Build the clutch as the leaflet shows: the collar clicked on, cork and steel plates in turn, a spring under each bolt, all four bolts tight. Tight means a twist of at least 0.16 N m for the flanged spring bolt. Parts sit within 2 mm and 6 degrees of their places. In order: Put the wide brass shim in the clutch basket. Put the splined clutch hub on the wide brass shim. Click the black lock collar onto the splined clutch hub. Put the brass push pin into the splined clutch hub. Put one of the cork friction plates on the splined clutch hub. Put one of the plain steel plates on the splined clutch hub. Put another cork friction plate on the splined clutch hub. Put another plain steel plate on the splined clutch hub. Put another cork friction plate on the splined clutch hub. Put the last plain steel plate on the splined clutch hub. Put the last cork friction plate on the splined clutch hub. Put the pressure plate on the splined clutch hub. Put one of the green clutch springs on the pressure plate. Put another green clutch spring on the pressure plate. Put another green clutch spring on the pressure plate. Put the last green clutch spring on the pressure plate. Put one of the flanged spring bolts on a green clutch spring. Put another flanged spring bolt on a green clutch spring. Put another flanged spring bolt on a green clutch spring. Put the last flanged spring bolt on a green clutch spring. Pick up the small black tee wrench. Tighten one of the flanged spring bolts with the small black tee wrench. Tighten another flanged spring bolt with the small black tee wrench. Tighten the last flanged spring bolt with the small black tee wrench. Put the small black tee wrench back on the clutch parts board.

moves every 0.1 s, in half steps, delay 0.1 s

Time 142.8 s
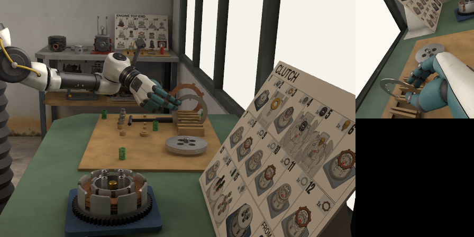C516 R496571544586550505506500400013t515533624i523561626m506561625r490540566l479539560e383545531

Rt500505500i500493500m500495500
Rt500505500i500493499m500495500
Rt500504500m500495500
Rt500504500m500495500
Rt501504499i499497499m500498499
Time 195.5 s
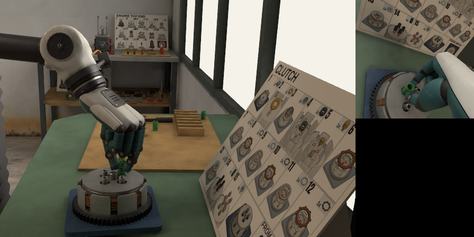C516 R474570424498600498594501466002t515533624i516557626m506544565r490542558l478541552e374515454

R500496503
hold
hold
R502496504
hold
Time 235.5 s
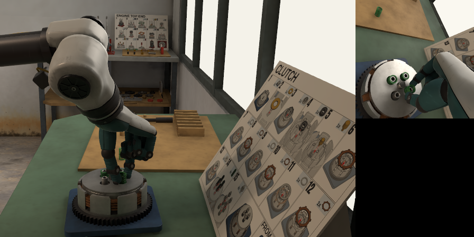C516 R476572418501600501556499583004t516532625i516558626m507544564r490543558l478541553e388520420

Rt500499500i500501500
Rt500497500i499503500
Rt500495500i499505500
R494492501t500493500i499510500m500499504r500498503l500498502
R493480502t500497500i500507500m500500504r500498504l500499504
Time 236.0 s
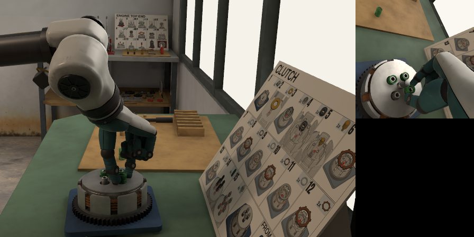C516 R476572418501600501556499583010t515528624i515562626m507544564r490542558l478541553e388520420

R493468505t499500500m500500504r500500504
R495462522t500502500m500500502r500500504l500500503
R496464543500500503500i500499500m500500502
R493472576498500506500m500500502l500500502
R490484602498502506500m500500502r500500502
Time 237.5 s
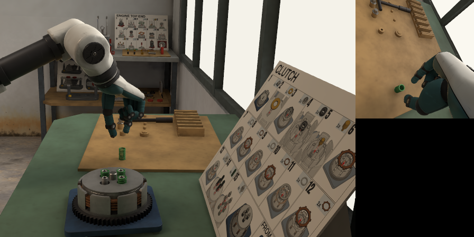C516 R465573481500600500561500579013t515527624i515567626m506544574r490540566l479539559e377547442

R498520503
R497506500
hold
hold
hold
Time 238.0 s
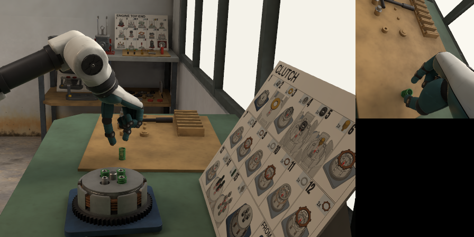C516 R465577481500600500561500579013t515527624i515567626m506544574r490540566l479539559e377548443

hold
hold
R500496500
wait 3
R502506497
R508516493
R508520493
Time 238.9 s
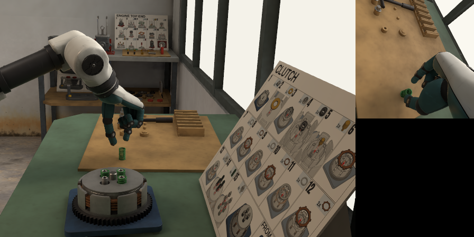C516 R466579481500600500561500579013t515527624i515567626m506544574r490540566l479539559e377548443

R504516498
R499514502500500500500
R497514500
R497508500
hold
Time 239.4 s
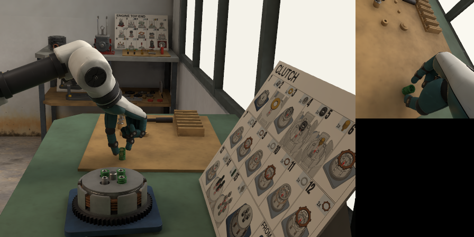C516 R467584480500600500561500579013t515527624i515567626m506544574r490540566l479539559e377548444

hold
Rt500505500i500494500
hold
Rt500505500i500493500
Rt500505500i501493500
Rt500505500i501493500
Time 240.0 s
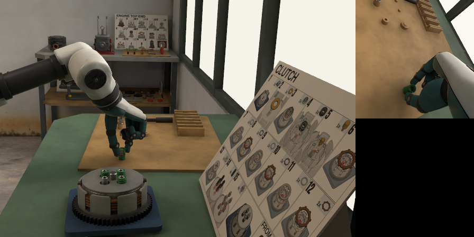C516 R467584480500600500561500579006t515531625i515561626m506544574r490540566l479539559e377548444

Rt500503499i501495498r500500499
Rt501505498i501494497m500500497r500500497l500500498
hold
Ri500496498m500500497r500500497l500500497
Ri500496499m500500497r500500497
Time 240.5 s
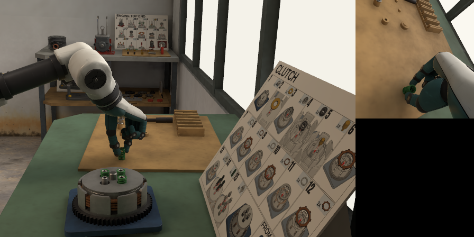C516 R467584480500600500561500579005t516532624i516559625m506544572r491540564l479539558e377548444

Rt500505499m500500497l501501498
hold
R497492500m500500498r499501499l500501498
R497482500
R498472499500502500500
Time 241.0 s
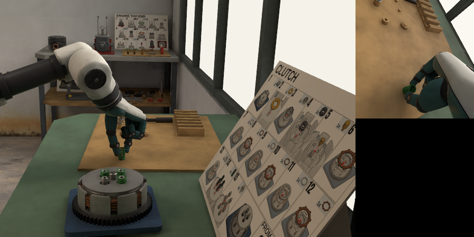C516 R467583480500600500561500579005t516532624i516559626m506544568r490540561l479540555e377548444

R498462496500504500500
R498458480500512500500
R500454462502526501500
R500452439502540501500
R500452423502548501500
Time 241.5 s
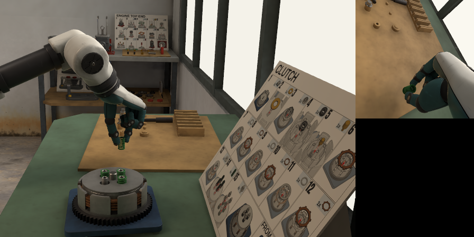C516 R467574475499600501571500570005t516532624i516559626m506544568r490541561l478540554e376545436

R500450410500554500500
R502450402498556499500
R502452394498556499500
R501458386498556499500
R501466386497556500500
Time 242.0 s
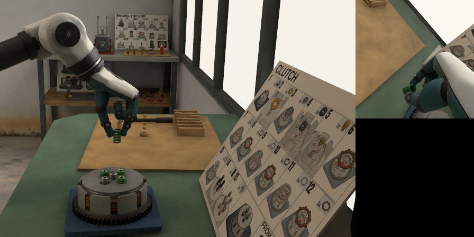C516 R468563449500600501596500529005t516532624i516559626m506544568r490541561l478540554e371534413

R499476392498556503500
R499486402499556502500
R497496411500554500500
R497504423500546500500
R498508442501536498500
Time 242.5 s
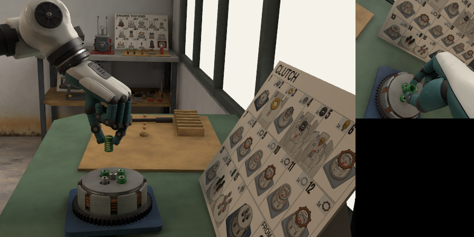C516 R468559423499600500598501481005t516532624i516559626m506544568r490541561l478540554e367521401

R497516462501526498500
R497524482
R498524496499504502500
R497512500
R498500503498500499500
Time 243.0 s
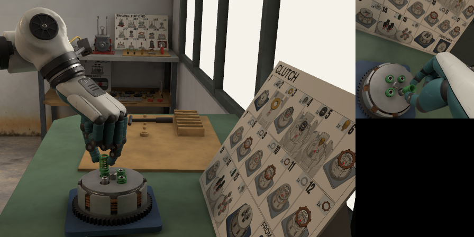C516 R468565416500600501594501466005t516532624i516559626m506544568r490541561l478540554e366524401

hold
hold
Rt499506498i501494498m500500499r500501499
R500500500499500504500i501493498m500500498r500501498
R501504498497500508500t499508498i501492498l500500499
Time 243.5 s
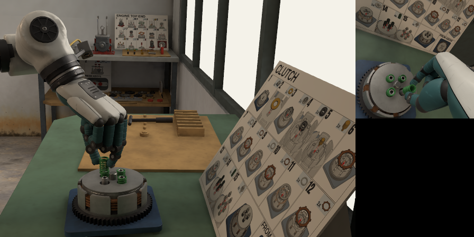C516 R468565416500600500594500466004t515532624i516559626m506544568r490541560l478540554e367524402

R502506501497500508500m500500498r500501498
R500504503l500501499
R499504502
R497502500
R497504500
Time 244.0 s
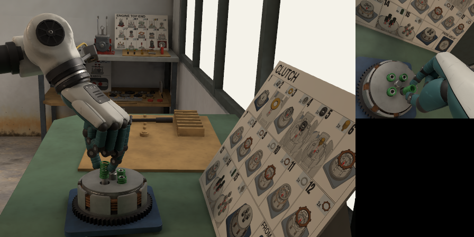C516 R468567416496600499594504466004t514533624i516559626m506544565r490542558l478541553e368528406

R497504500
R499504502
R498504503
R498504503
R497504500
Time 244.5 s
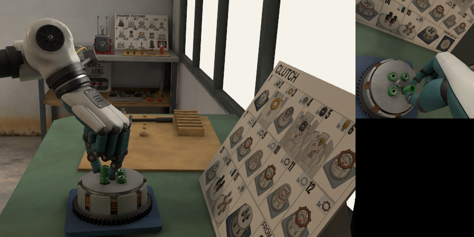C516 R468569416496600499594504466004t514533624i516559626m506544565r490542558l478541553e368530407

R497504500t501507498m500500499r500500499l501500499
R497504500
R497506500
R497494500
hold
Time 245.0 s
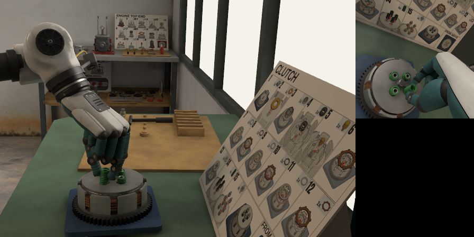C516 R468571416496600499594503466004t515533624i516559626m506544565r490542557l479541552e368530407

hold
hold
hold
hold
R499494502
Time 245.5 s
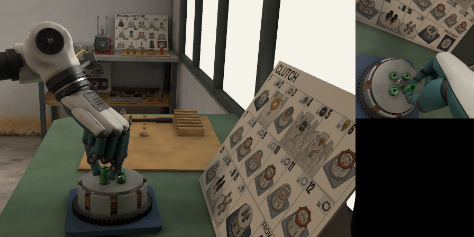C516 R468570416496600499594504466004t515533624i516559626m506544565r490542557l479541552e368530407

R500492500502500501500
R501492498
R501494498
R500496500
hold
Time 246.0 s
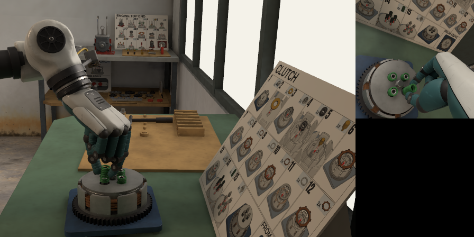C516 R469569415495600499594504466004t515532624i516558626m506544565r490542557l479541552e368530407

Rt502507498
hold
hold
R499498502
R498500503498500499500
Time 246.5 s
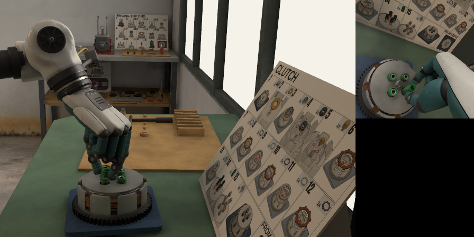C516 R469569415495600499594504466004t516532624i516558626m506544565r490542557l479541552e369530407

R498500503
R498500503
R499502502
R499502502
R497502500
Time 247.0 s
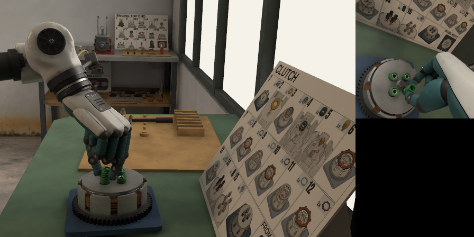C516 R469570416495600499594504466004t516532624i516558626m506544565r490542557l479541552e368531408

R497502500
R498504503
R498504503
R499496502
hold
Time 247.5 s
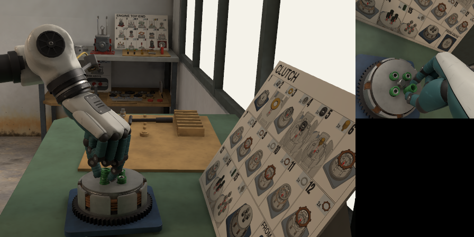C516 R469571416496600499594504466004t516532624i516558626m506544565r490542557l479541552e368531408

hold
hold
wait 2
R496494502
R495492503
R493492505
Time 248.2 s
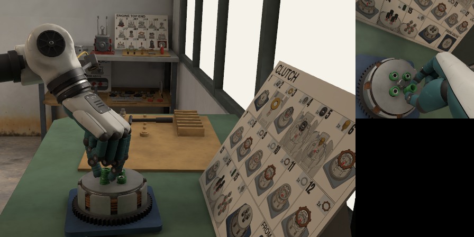C516 R468570416496600499594504466004t516532624i516558626m506544565r490542557l479541552e368530407

R492494504
R492496504
hold
hold
hold
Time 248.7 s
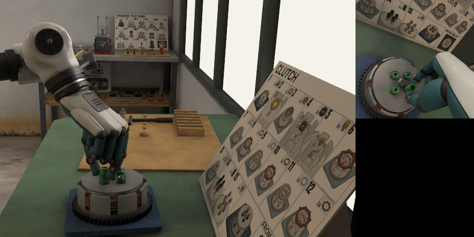C516 R468570416496600499594504466004t516533624i516559626m506544565r490542557l479541552e367530406

R498498503
R499500502
R499502502
hold
R498504503
R497506500
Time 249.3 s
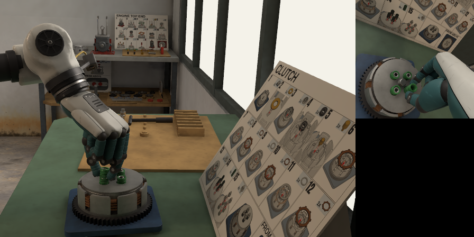C516 R468570416496600499594504466004t516533624i516559626m506544565r490542557l479541552e367531407

R497506500
R499496502
R498496503
hold
hold
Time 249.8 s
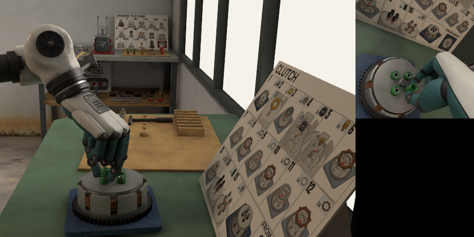C516 R468571416496600499594504466004t516533624i516559626m506544565r490542557l479541552e368531407

hold
Rt500506499i502491497
hold
R496496502
R498494503
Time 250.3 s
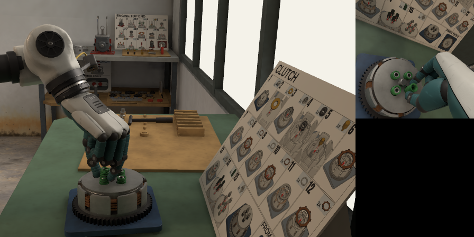C516 R468571416496600499594504466004t516533624i516559626m506544565r490542557l479541552e367531407

R499492504
R502494504
hold
hold
hold
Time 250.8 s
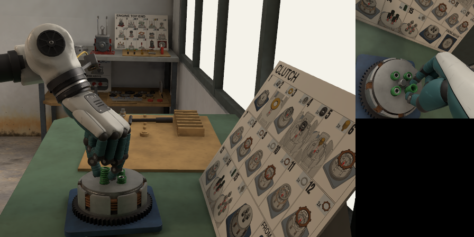C516 R468571416495600499594504466004t515532624i516558626m506544565r490542557l479541552e368531408

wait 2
R499498502
R499500502
R499502502500502500500
R499502502
R499502502t503507498i501493498
R499496502
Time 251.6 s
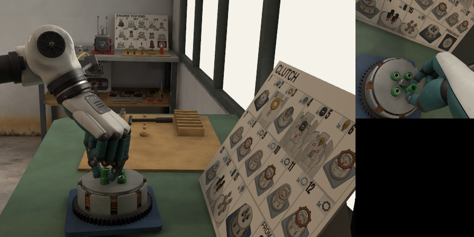C516 R468571416496600499594504465004t514532624i516558626m506544565r490542557l479541552e368532409

hold
hold
hold
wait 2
R499496502500498500500
R499494502
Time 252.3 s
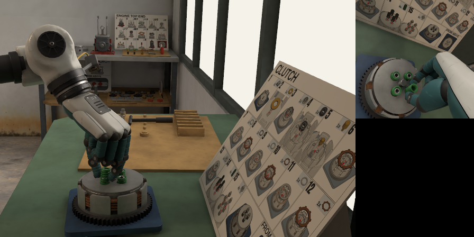C516 R468571416495600499594504465004t515532624i517558626m506544565r490542557l479541552e368532408

R496494499
R495494496
R495494496
R495496496
hold
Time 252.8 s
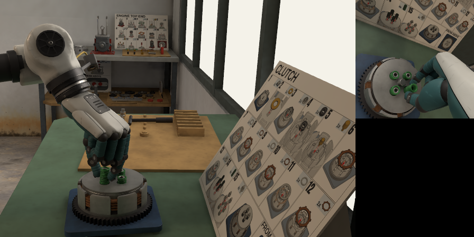C516 R468571416495600499594504466004t517532624i517558626m506544565r490542557l479541552e368530407

hold
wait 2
R497498500
R497500500
R497502500
R497502500
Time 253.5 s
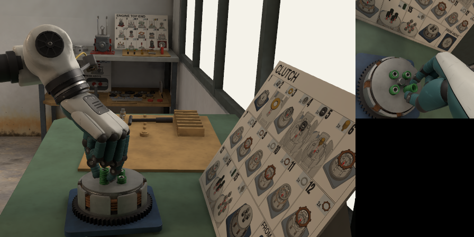C516 R468571415495600499594504466004t517533624i517559626m506544565r490542557l479541552e367530407

R499502502
R498504503
R497496500
hold
hold
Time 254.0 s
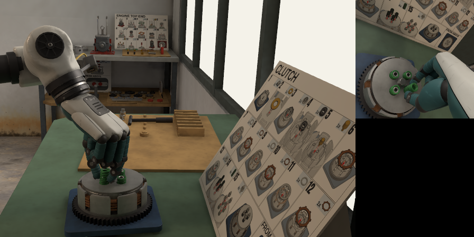C516 R468571415495600499594504466004t517533624i517559626m506544565r490542557l479541552e368530407

Rt499507498
hold
hold
R496498499t499504499i500496499
R496496499t500501500i500499500
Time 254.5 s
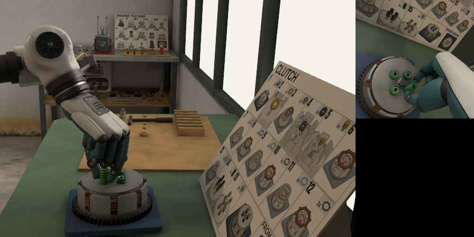C516 R468571415495600499594504466004t517533624i517559626m506544565r490542557l479541552e367530407

Rt500498500i500502500
Rt500496500i500504500
Rt500493500i500508499m500500502r500499502l500499501
Rt499494500i499507499m500499505r500499504l500500503
Rt499498500m500500504l500499503
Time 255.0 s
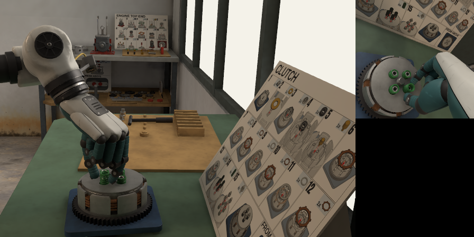C516 R468571415495600499594504466013t517526624i516566625m506544566r490541559l478541553e367530406

Rt499500500i499501500
R499494502t498501500m500500502r500500502l501498503
R499488502m500500502r500500502l501498503
R499480502m500500502
R498474503m500500502r500500502l500500502
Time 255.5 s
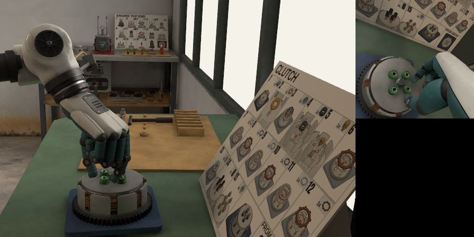C516 R468570415495600499594504466014t515527624i515567625m506544570r490541563l479538557e368529406

R496470502m500500502r500500502
R497468500m500500502r500500502
R497472500m500500502r500500502l500500501
Rm500500502
Rr500499501
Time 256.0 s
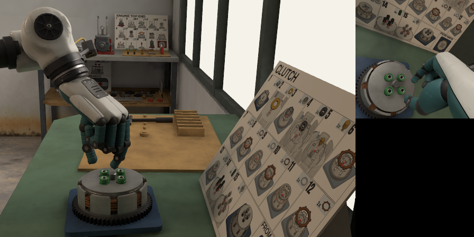C516 R468564415495600499594504466014t515527624i515567625m507543573r490541566l479539559e368525403

hold
hold
R498486503500504497500
R498476503500508497500
R498476503501518496500
R499484504501526496500
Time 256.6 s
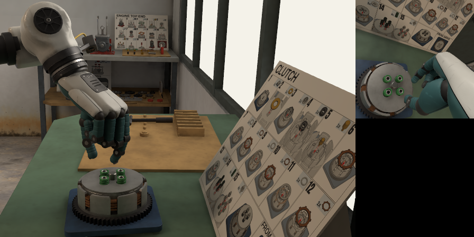C516 R468561415497600499592502460014t515527624i515567625m507543574r490540566l478539559e368524403

R498492506501530496500
R498498506501528496500
R498510503500518497500
R496520502500508497500
R497514500
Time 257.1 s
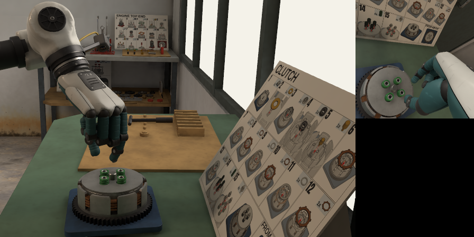C516 R468563416500600500582500443014t515527624i515567625m507543574r490540566l478539559e370531410

R497504500
hold
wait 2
R499504502
R497510500499500502500
R497516500
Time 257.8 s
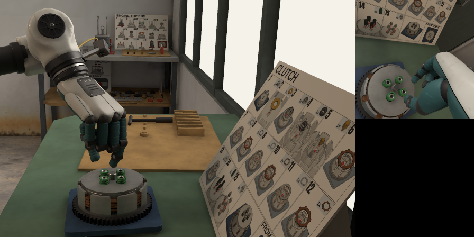C516 R468565416501600500582499443014t515527624i515567625m507543574r490540566l478539559e369533410

R497516500
R497514500
R497512500500500500500
hold
R497502500
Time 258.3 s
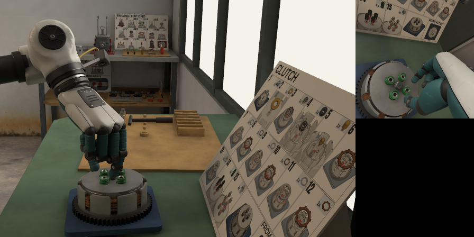C516 R468569416500600500582500443014t515527624i515567625m507543574r490540566l478539559e368535412

hold
hold
R499496502
Rt500505500i500495500
hold
Rt500505500i500495500
